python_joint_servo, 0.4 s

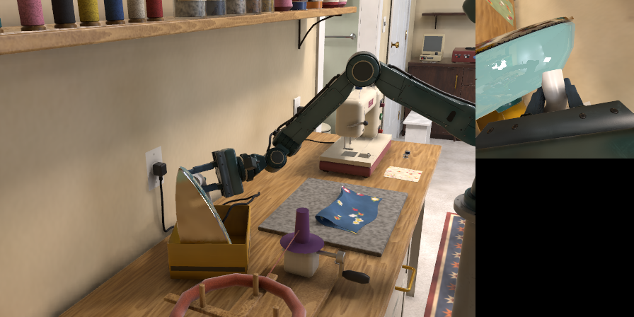R joints -14 57 86 -42 -37 72, 647 325 209, 68 72 -12, 26 -9 96, 35. Camera 65 1157 608, 45 -83 -32, -88 -47 -3
arm.servo_j([-0.245, 0.993, 1.510, -0.737, -0.640, 1.249])
arm.gripper.move(0.035)

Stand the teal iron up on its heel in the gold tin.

arm.servo_j([-0.241, 0.992, 1.509, -0.739, -0.635, 1.249])
arm.gripper.move(0.050)
